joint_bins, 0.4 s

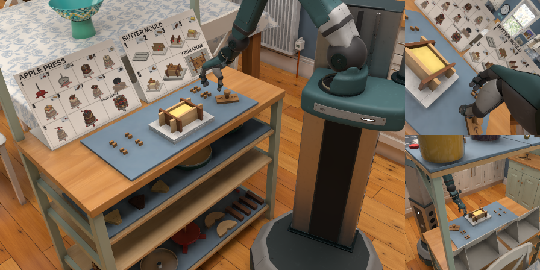R joints 101 33 124 -14 0, -21 -494 130, 0 0 -100, -19 -98 -1, 50, tips 15 14 124, 21 79 125, 5 79 125. Torso joints 706. Base. Camera 1285 188 961, -71 -40 -59, -46 89 -4

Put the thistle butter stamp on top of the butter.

128 128 128 128 128 133 128 128 128 128 128 128 128 128 128 128 128 128 92
